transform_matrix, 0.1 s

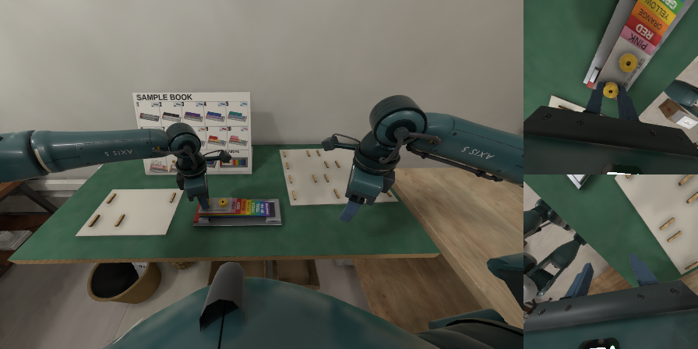R 327 -253 1027, 0 0 -100, 80 -60 0, 66. L 456 104 947, 0 0 -100, -99 -13 0, 25. Base. Camera 111 -13 1359, 72 -11 -68, -16 -99 0
right matrix: 0.597 0.802 -0.002 0.327 0.802 -0.597 0.002 -0.253 0.000 -0.002 -1.000 1.027; gripper: 0.066
left matrix: 0.134 -0.991 -0.001 0.456 -0.991 -0.134 -0.001 0.104 0.001 0.001 -1.000 0.947; gripper: 0.025
base: 0.000 0.000 0.000

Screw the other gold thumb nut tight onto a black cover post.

left matrix: 0.030 -1.000 -0.001 0.456 -1.000 -0.030 -0.001 0.104 0.001 0.001 -1.000 0.947; gripper: 0.021
